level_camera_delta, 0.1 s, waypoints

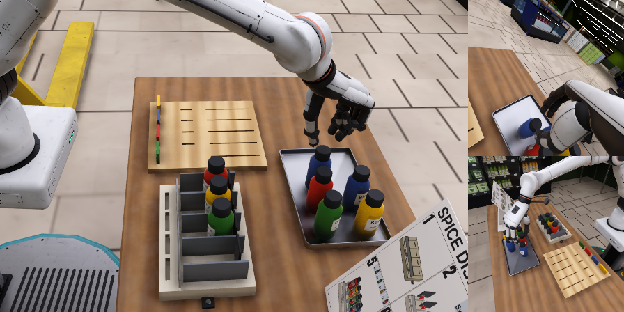R 240 642 837, 0 100 -1, 85 1 53, 41, tips 22 36 176, 33 98 178, 8 97 178, -14 57 94, -31 56 84. Base. Camera 1644, 4 65 76, 100 -6 0

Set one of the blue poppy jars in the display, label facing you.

R505513503502482500501t500500500i500500500m500501500r500500499l500500500 B500500500
